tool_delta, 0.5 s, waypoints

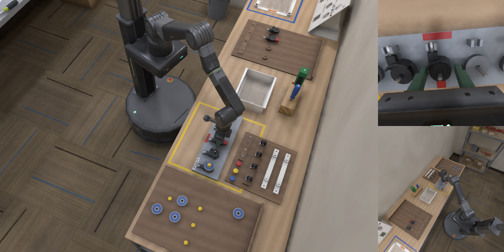R 163 1369 717, 0 100 0, 40 0 92, 56. Base. Camera 2189, 0 86 50, 100 0 0

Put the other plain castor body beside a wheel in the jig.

R499506451500500499505 B500500500
